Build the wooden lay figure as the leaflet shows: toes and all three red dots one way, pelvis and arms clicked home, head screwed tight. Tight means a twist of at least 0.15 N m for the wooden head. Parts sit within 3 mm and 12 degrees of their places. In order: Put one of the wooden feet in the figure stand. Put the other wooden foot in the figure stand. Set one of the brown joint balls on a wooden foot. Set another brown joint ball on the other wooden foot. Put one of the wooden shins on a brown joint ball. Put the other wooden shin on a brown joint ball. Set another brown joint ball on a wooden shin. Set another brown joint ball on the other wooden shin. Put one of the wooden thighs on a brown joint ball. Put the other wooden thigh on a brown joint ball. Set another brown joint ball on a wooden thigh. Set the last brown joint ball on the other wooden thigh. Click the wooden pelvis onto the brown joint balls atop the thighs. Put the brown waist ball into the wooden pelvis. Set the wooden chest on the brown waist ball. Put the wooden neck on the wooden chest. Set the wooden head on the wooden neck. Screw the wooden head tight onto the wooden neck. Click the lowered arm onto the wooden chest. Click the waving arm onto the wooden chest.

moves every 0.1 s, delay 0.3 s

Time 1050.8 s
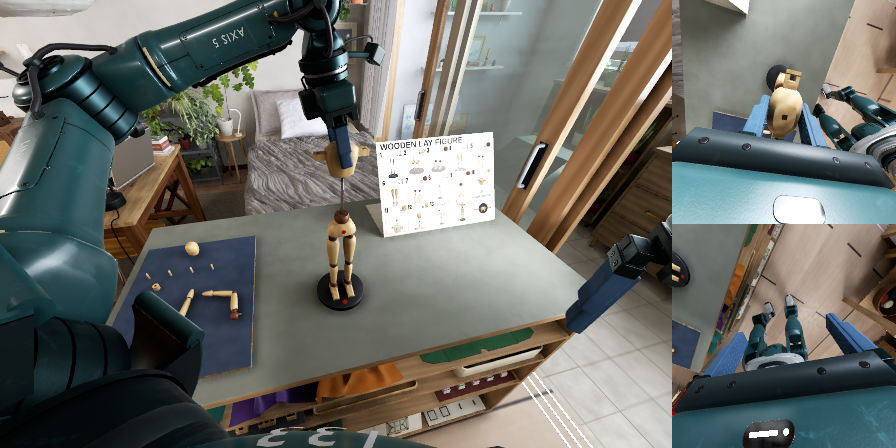C538 R567555276499600500586500449110e622534237 L503550359518598505526500403039e426520333 E531538

L500506500
L500506500
L500506500
L500505500
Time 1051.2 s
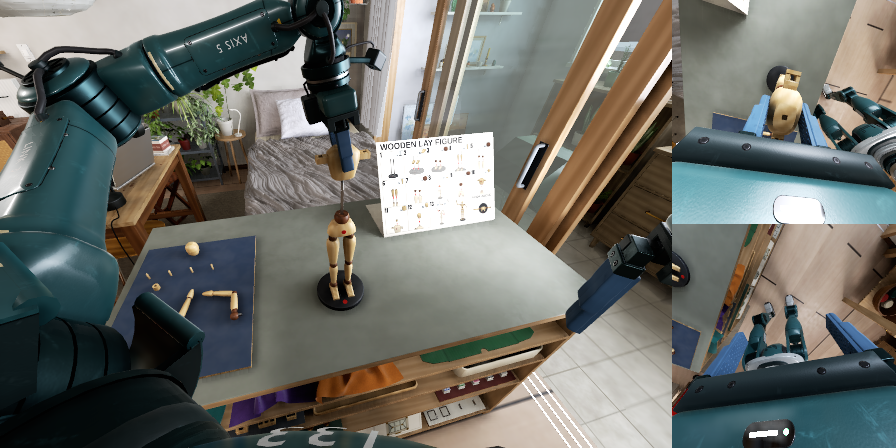C538 R567555276499600500586500449110e622534237 L504552360519598505526500403039e426521333 E531538

L500505500
L500506500
L500500500
hold
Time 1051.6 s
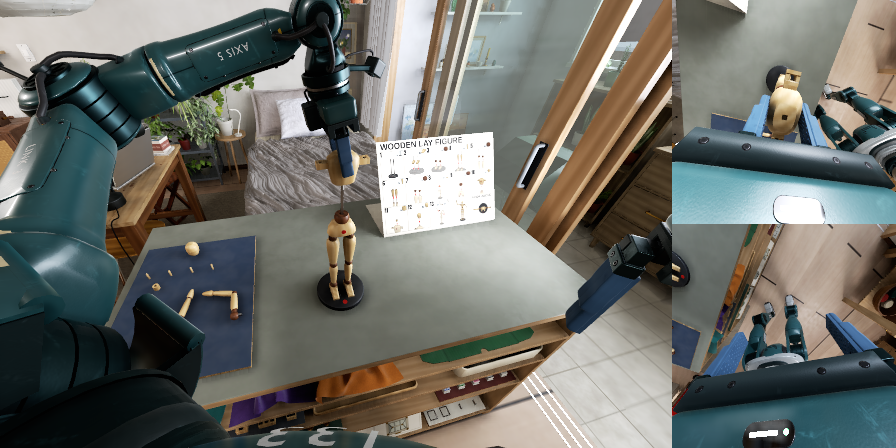C538 R567555276499600500586500449110e622534237 L504555360518598505526500403039e426522333 E531538

hold
hold
hold
hold
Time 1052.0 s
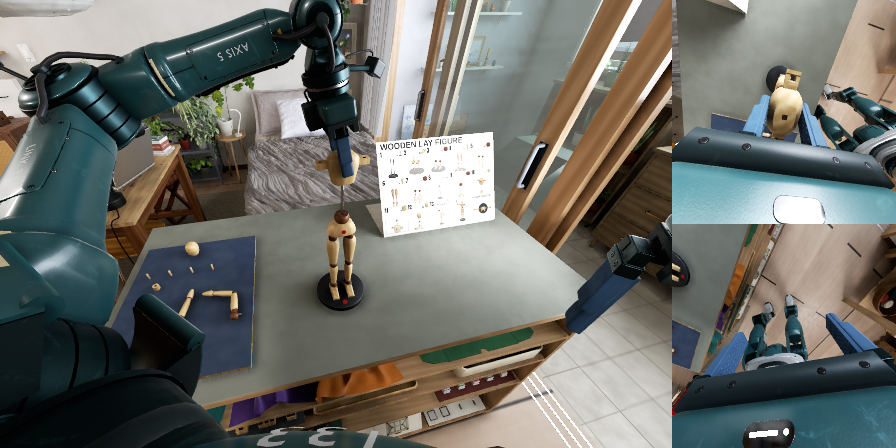C538 R567555276499600500586500449110e622534237 L504554359518598505526500403039e426522333 E531538

L500492500
L499486499
L496486494
L493492489500500501500
L491496486
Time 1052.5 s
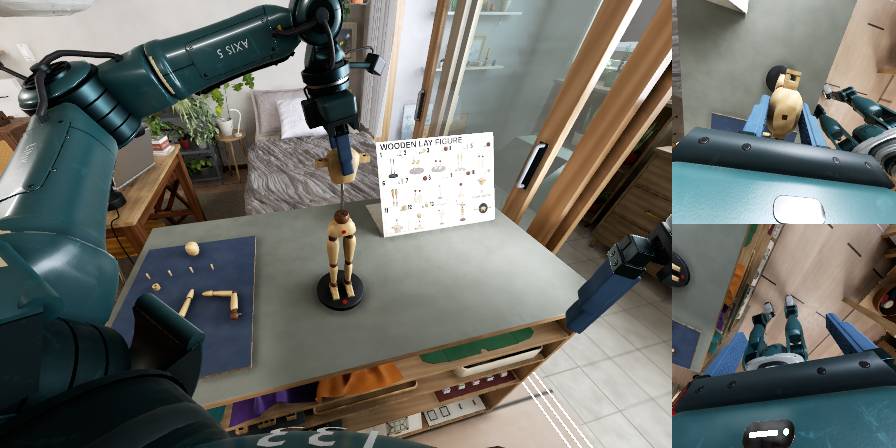C538 R567555276499600499586500449110e622534237 L504553359519598505526500403039e426522333 E531538

L491499487
L494500492
L498500497500500500500
hold
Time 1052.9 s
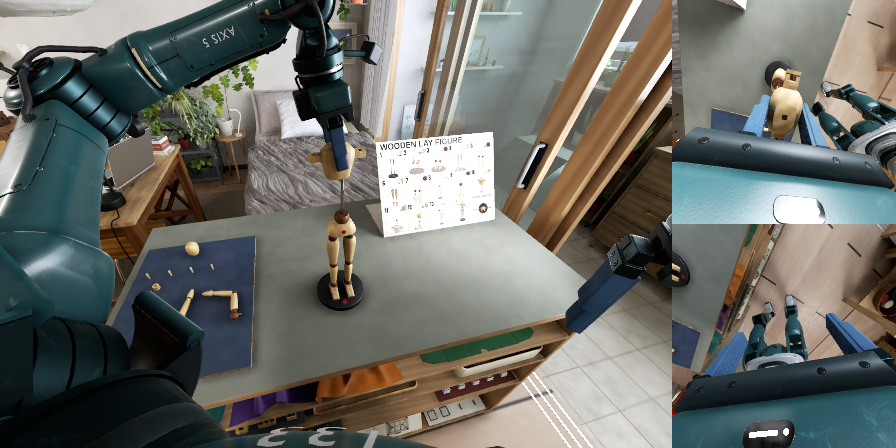C538 R567555276499600500586500449110e622534237 L501550355518598505526501404039e424521332 E531538

hold
hold
L501500502
L503500504
L504501505
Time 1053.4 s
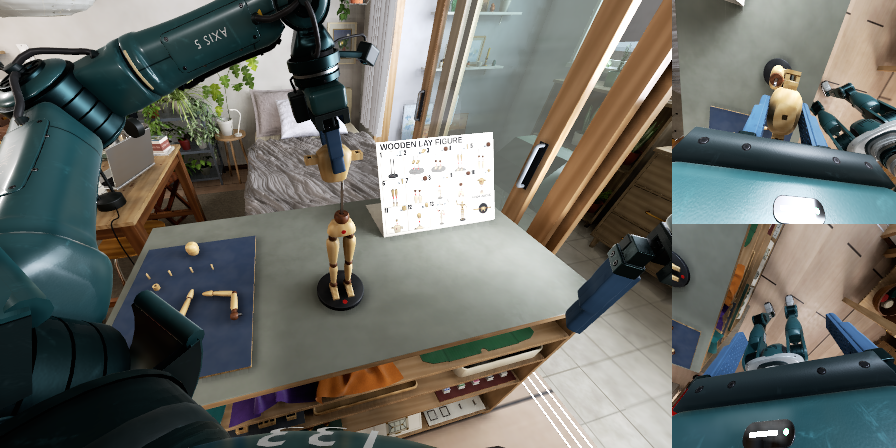C538 R567555276499600500586500449110e622534237 L500550354518598505526501403039e422521331 E531538

L503501505
L503501504
L503500504
L504500505
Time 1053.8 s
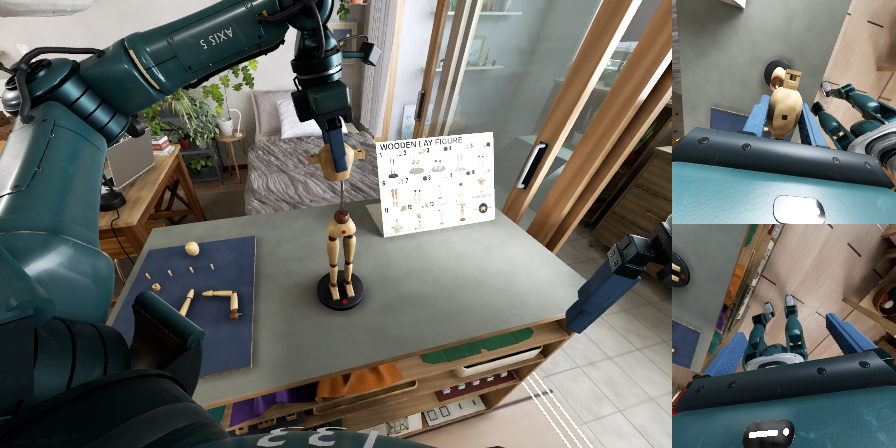C538 R567555276499600500586500449110e622534237 L501550355518598505526501404039e423521332 E531538

L504500505
L503501504
L503501504
L503502503
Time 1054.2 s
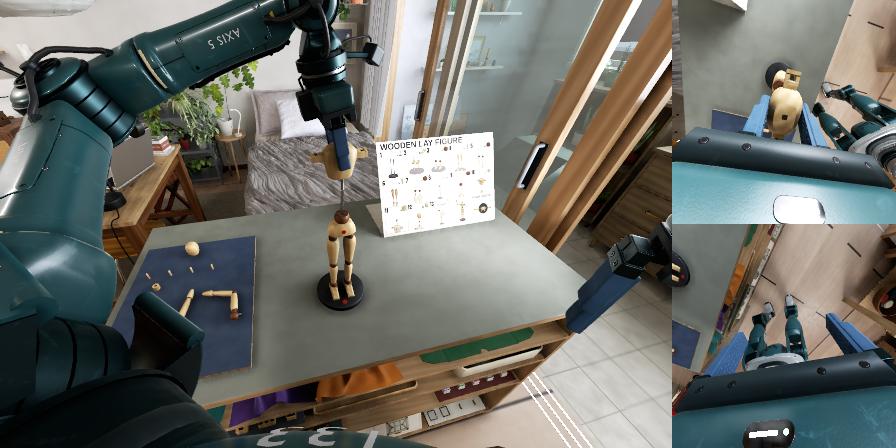C538 R567555276499600500586500449110e622534237 L503550357518598505526501403039e425521333 E531538

L502504502
L501505501
L500505501
L500505500
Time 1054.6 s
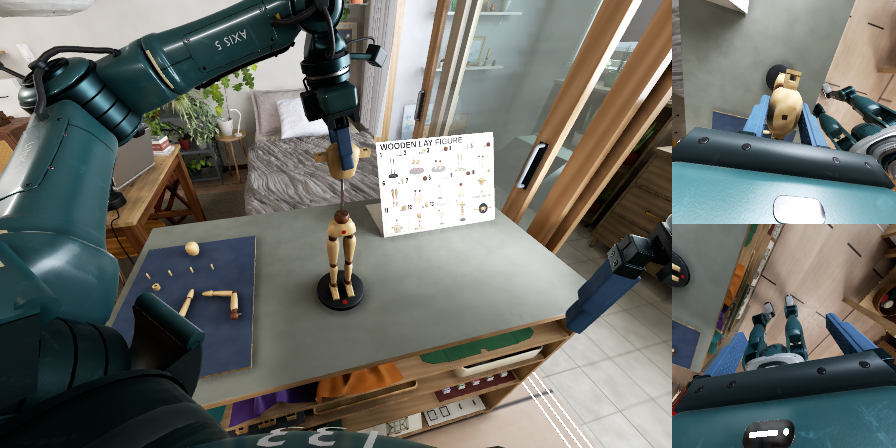C538 R567555276499600500586500449110e622534237 L504551359518598505526501404039e426521333 E531538

L500500500
hold
hold
hold
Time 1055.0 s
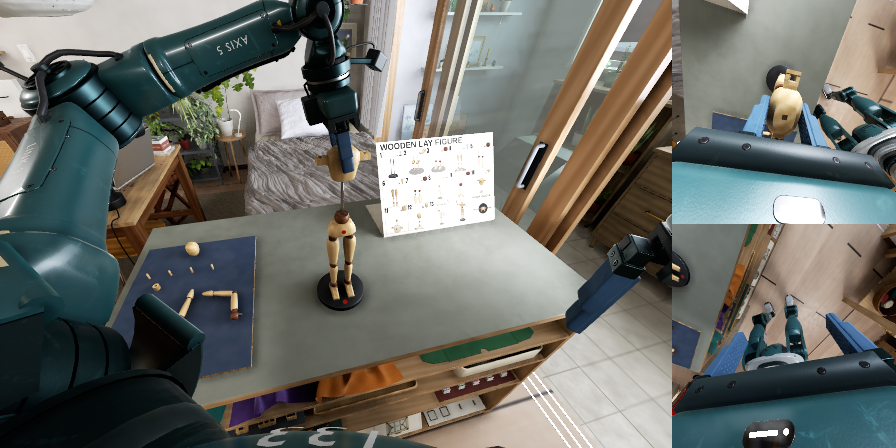C538 R567555276499600500586500449110e622534237 L504552359518598506526501404039e426521334 E531538

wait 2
L498495496
L495491491
L493492486500500499500
L492497485
L494499490
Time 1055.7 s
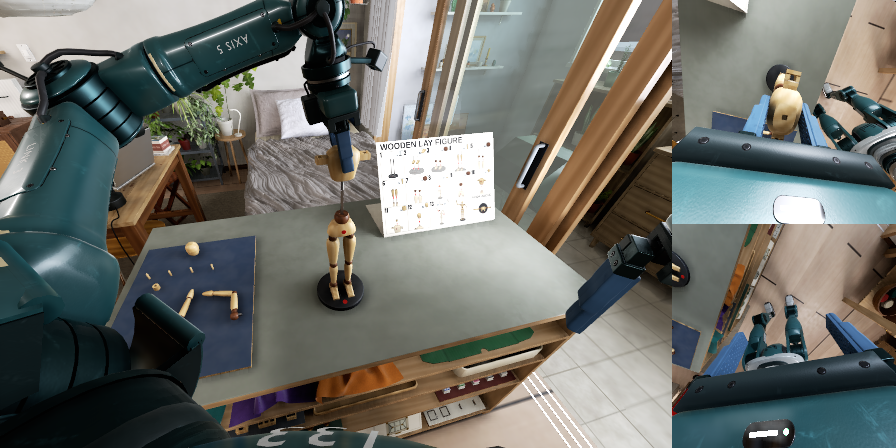C538 R567555276499600499586500449110e622534237 L504551358518598505526501403039e426521333 E531538

hold
hold
hold
hold
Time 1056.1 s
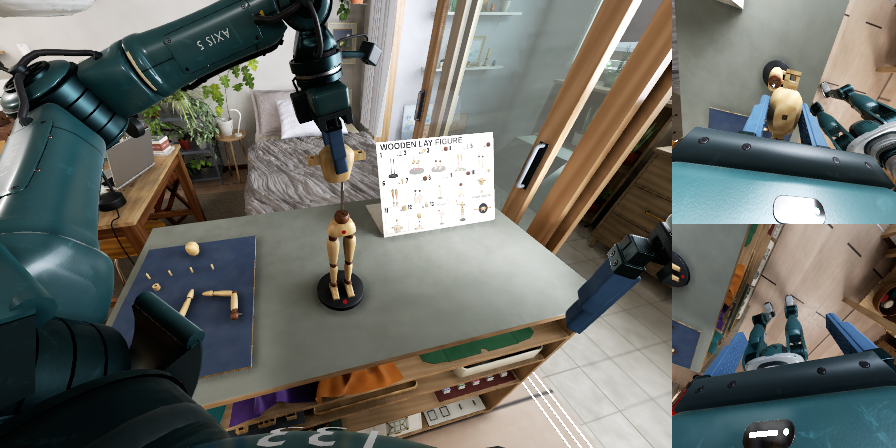C538 R567555276499600500586500449110e622534237 L501550353519598506526501403039e423521332 E531538

hold
L501500502
L502501504
L502501505
L502500505
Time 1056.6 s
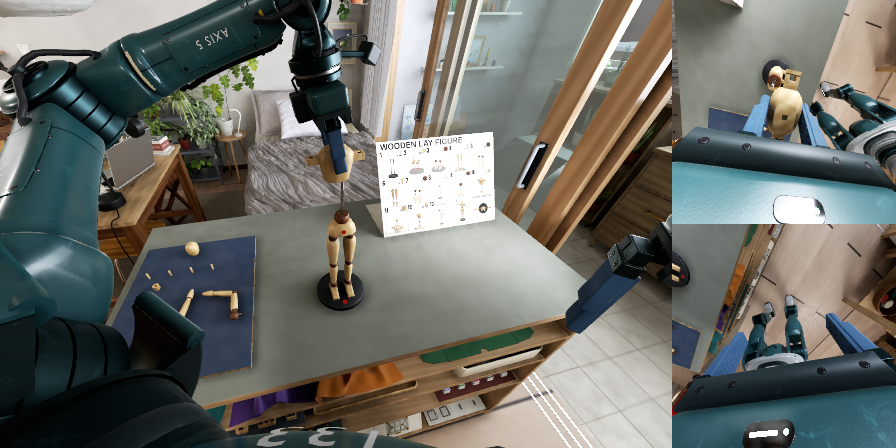C538 R567555276499600500586500449110e622534237 L501549353518598505526500403039e422521332 E531538

L502500505
L502501505
L503501505
L503500505
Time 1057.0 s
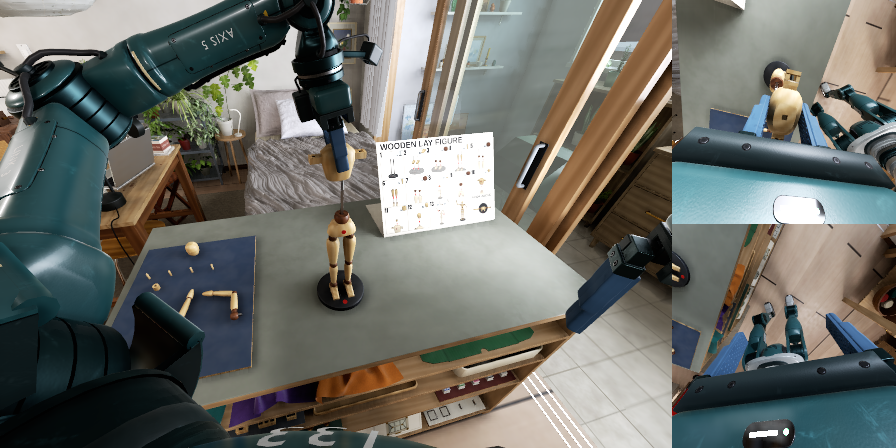C538 R567555276499600500586500449110e622534237 L502550355518598505526500404039e424521332 E531538

L502500505
L501501505
L502501504
L502502504
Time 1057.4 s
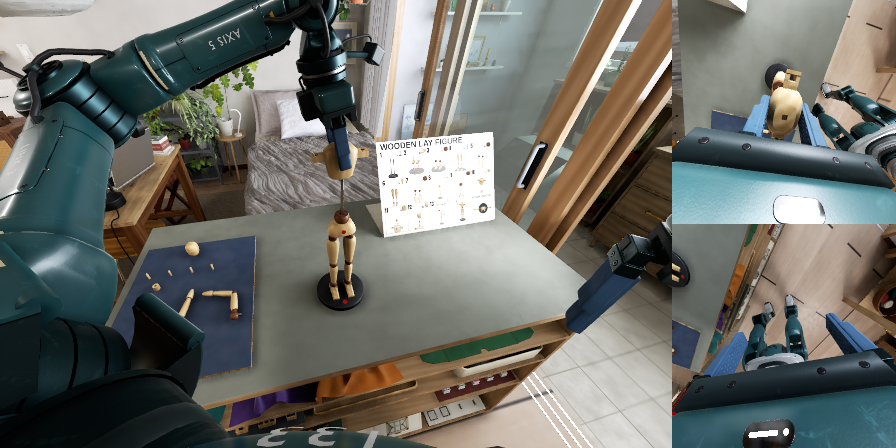C538 R567555276499600500586500449110e622534237 L503550357518598505526500403039e425521333 E531538

L501503503
L500504501
L500505500
L500505500
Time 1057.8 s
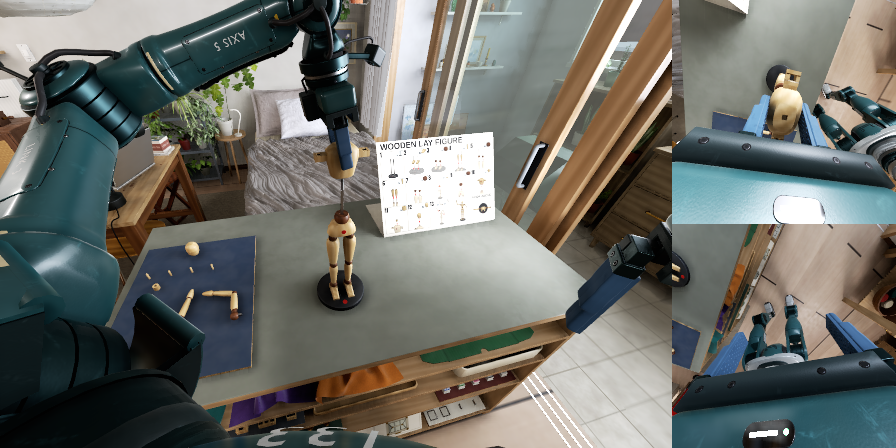C538 R567555276499600500586500449110e622534237 L503551359518598505526500403039e426521333 E531538

L500500500
hold
hold
hold
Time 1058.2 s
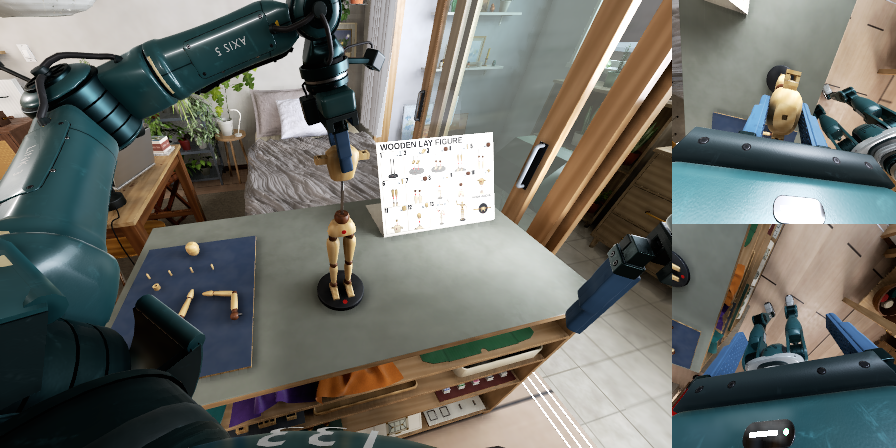C538 R567555276499600500586500449110e622534237 L503552359519598506526501403039e426522333 E531538

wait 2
L500499499
L498495496
L495491492
L492493487
L491497486500500501500
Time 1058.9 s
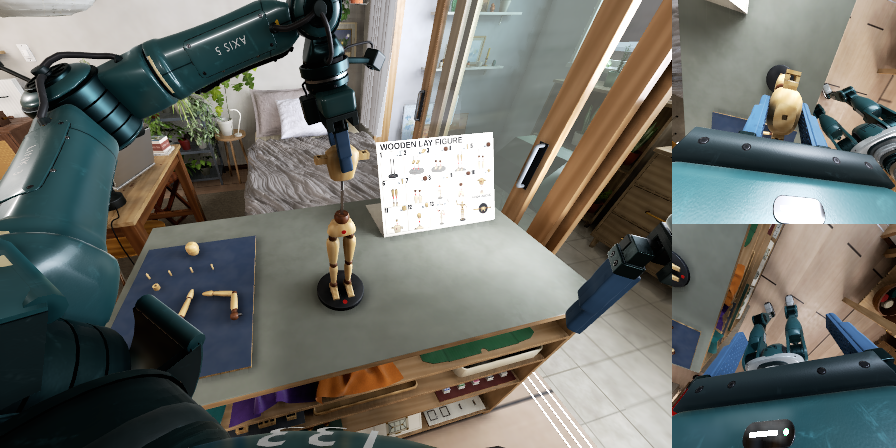C538 R567555276499600500586500449110e622534237 L503552359518598505526500403039e426522333 E531538

L494500490
hold
hold
hold
